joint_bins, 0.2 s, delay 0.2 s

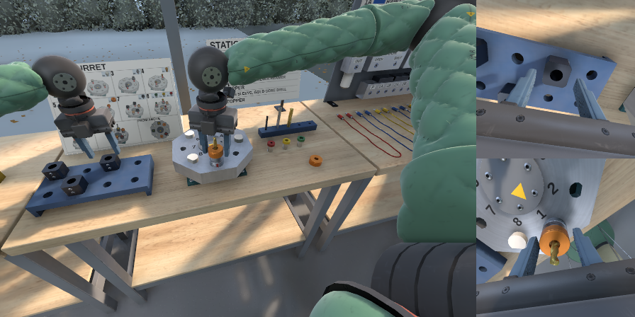R joints 119 50 -109 133 -75 80 -64, 548 -156 123, 0 0 -100, -60 -80 0, 52. L joints 98 44 -91 114 97 -91 61, 699 135 102, 0 0 -100, -16 -99 0, 58. Torso joints 490. Base. Camera 138 -35 457, 69 -31 -65, -41 -91 0

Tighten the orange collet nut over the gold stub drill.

124 129 133 128 127 131 49 120 128 128 128 128 128 128 128 134 127 128 128 128
